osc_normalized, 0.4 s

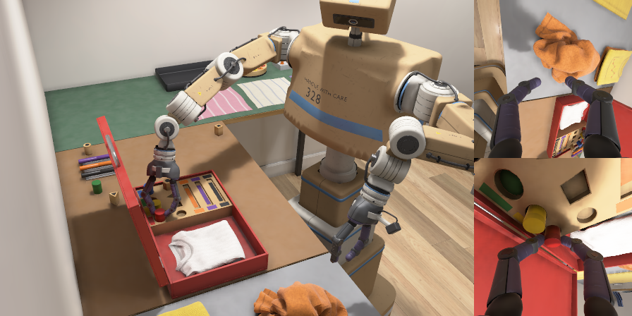R 640 -129 72, 33 25 -91, -60 80 0, 23, tips 0 -21 145, 0 19 146. L 452 352 147, 43 -4 -90, 89 -10 44, 40, tips 0 28 146, 0 -28 147. Base. Camera 1130 756 905, -55 -63 -55, -76 65 1

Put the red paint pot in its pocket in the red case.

[0.002, 0.000, -0.005, 0.000, 0.000, 0.000, 0.50, 0.000, -0.081, 0.022, 0.000, 0.130, 0.035, 0.000, 0.000, 0.000, 0.000, 0.000, 0.000, 0.37, 0.000, 0.000, 0.000, 0.000, 0.000, 0.000, 0.000, 0.000, 0.000]
